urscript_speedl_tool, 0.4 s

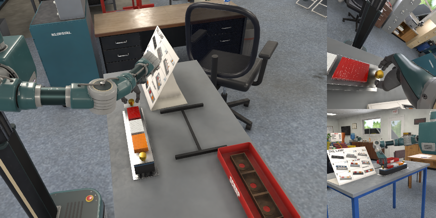R -190 737 1012, 0 100 1, -99 0 10, 38, tips 15 20 125, 24 73 125, 6 74 126, -10 41 66, -21 38 59. Base. Camera 828, -3 62 79, 100 5 0

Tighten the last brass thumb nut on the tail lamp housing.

speedl(in_tool([-0.006, 0.002, 0.000, -0.01, -0.01, -2.03]), a=5)
rq_move(152)
set_thumb([0.000, 0.000, 0.000])
set_index([0.000, 0.000, 0.000])
set_middle([0.000, 0.000, 0.000])
set_ring([0.000, 0.000, 0.000])
set_little([0.000, 0.000, 0.000])
set_base([0.000, 0.000, 0.000])
